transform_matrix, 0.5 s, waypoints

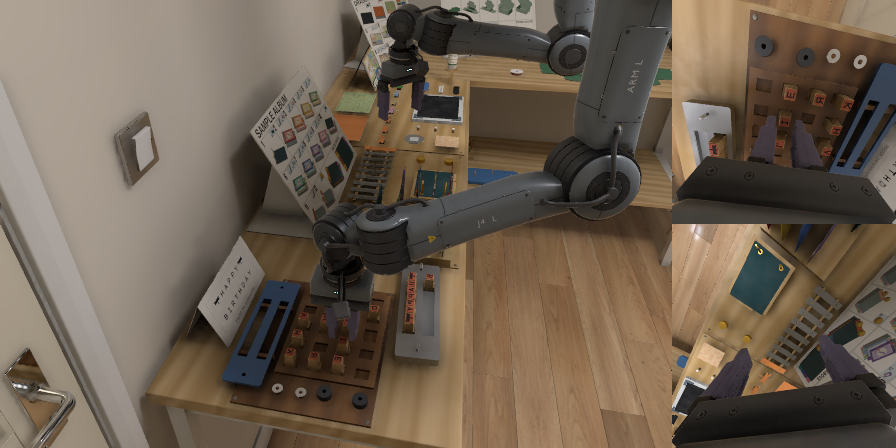R 341 -271 210, 0 0 -100, 71 71 0, 94. L 365 345 69, 0 0 -100, 100 0 0, 24. Base. Camera 238 953 735, 18 -79 -58, -98 -20 -2
right matrix: -0.709 0.705 0.002 0.341 0.705 0.709 -0.003 -0.271 -0.003 -0.001 -1.000 0.210; gripper: 0.094
left matrix: 0.005 1.000 -0.001 0.365 1.000 -0.005 -0.004 0.345 -0.004 -0.001 -1.000 0.069; gripper: 0.024
base: 0.000 0.000 0.000

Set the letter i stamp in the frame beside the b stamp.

right matrix: -0.709 0.705 0.001 0.340 0.705 0.709 -0.003 -0.272 -0.002 -0.002 -1.000 0.210
left matrix: 0.004 1.000 0.001 0.366 1.000 -0.004 -0.001 0.349 -0.001 0.001 -1.000 0.033
